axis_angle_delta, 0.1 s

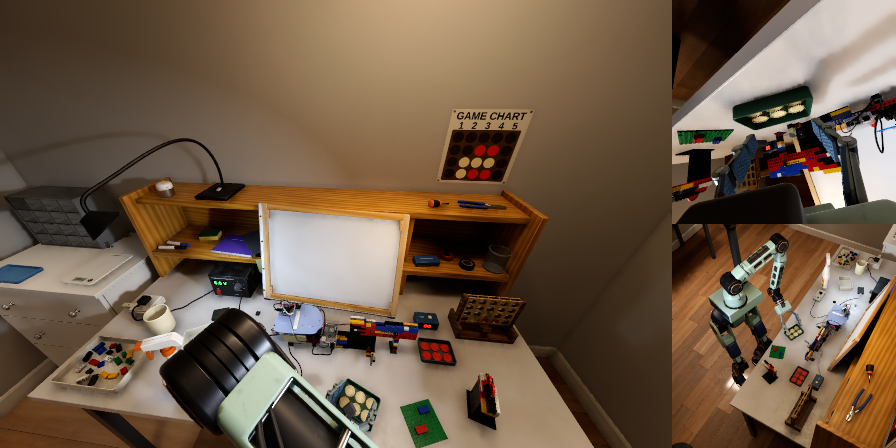R 315 232 58, 81 -13 -58, 16 99 0, 94. Base. Head 22 30. Camera 4 169 826, 80 32 -50, 38 -93 0

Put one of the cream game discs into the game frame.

position: -0.3 -0.1 -0.2; rotation: -0.04 0.01 1.00 0.6; gripper: 6.1
base: 0.0 0.0 0.0
